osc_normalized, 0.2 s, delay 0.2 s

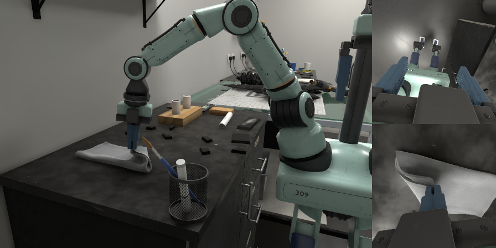R 177 -594 59, 7 -9 -99, 39 -91 11, 4. L 295 -36 271, 0 0 -100, 0 -100 0, 94. Camera 829 -145 355, -88 -38 -29, -39 92 1

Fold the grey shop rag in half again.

[-0.064, -0.237, -0.012, 0.013, -0.045, -0.351, 1.00, 0.000, 0.000, 0.000, 0.000, 0.000, 0.000, -1.00]
